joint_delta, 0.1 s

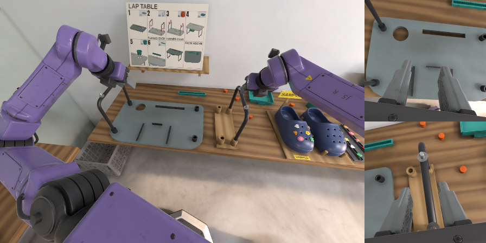R joints 109 21 84 80 61 76 22, 654 -4 284, 59 23 -78, 35 -94 -1, 40. L joints 131 99 86 127 43 119 0, 420 433 322, 55 14 -82, 25 -97 0, 40. Torso joints 704. Base. Head 27 49. Camera 119 36 617, 58 30 -76, 46 -89 0

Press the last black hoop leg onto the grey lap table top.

R467483487479482467514500 L500500499499500499500500
